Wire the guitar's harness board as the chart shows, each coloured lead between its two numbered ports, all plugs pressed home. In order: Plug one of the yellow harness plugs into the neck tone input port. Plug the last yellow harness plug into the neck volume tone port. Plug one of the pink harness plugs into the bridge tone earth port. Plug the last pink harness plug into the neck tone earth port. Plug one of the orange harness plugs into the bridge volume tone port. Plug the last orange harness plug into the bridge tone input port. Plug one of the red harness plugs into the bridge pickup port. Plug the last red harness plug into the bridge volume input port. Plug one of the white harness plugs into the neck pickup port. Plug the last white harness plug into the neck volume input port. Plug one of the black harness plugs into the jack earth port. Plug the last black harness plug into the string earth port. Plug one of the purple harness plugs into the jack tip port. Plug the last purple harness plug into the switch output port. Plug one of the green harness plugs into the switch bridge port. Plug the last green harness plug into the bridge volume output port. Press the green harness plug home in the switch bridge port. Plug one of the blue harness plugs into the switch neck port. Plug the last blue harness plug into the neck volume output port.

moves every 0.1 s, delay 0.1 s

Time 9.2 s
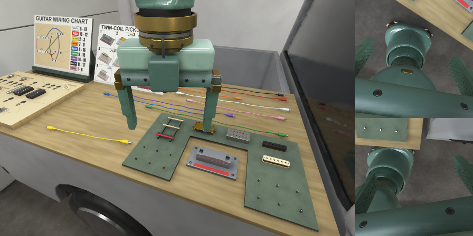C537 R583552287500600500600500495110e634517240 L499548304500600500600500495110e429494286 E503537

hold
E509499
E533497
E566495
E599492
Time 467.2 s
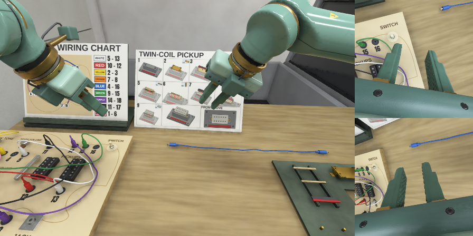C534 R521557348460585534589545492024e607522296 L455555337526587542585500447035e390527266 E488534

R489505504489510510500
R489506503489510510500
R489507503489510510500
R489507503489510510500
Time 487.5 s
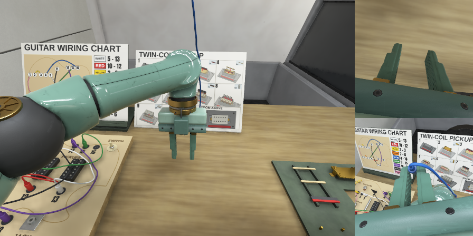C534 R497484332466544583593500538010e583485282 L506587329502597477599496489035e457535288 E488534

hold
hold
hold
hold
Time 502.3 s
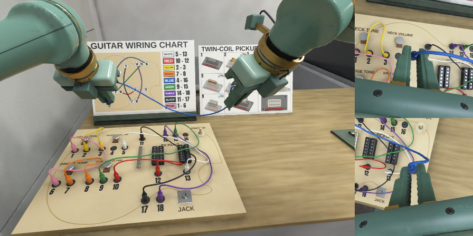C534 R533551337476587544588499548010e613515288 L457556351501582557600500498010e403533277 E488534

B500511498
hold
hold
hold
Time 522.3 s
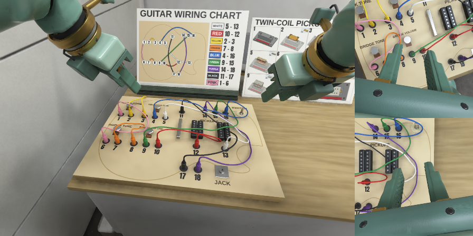C541 R558557330495585552600500510031e624514265 L477551332530586541580500440033e397531288 E500541

R507487485498498499500
R504492490499499500505
R502496495
hold
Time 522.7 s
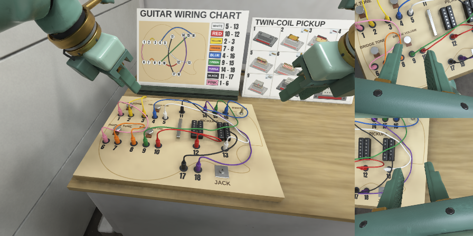C541 R561551322494586550599500513033e627514259 L477551332530586541580500440033e397531288 E500541

R500499500499500500497
hold
hold
hold
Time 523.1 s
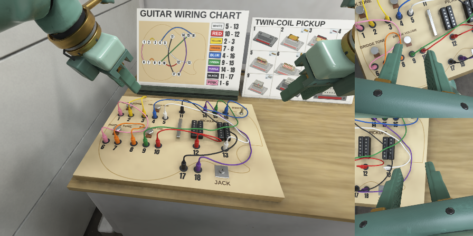C541 R561551322493587549599500513033e627514259 L477551332530586541580500440033e397531288 E500541

hold
hold
hold
hold
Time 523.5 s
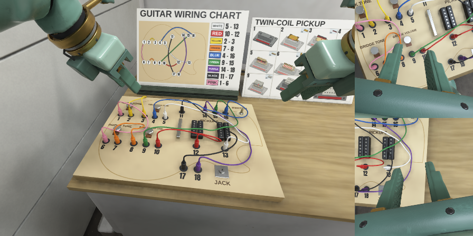C541 R561551322493587549599500513033e627514259 L477551332530586541580500440033e397531288 E500541

hold
hold
hold
hold
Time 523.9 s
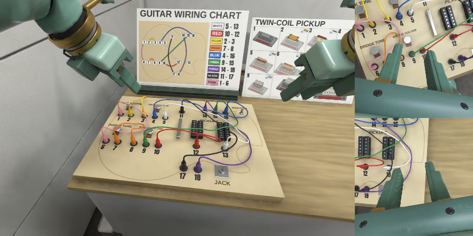C541 R561551322493587549599500513033e627514259 L477551332530586541580500440033e397531288 E500541

done
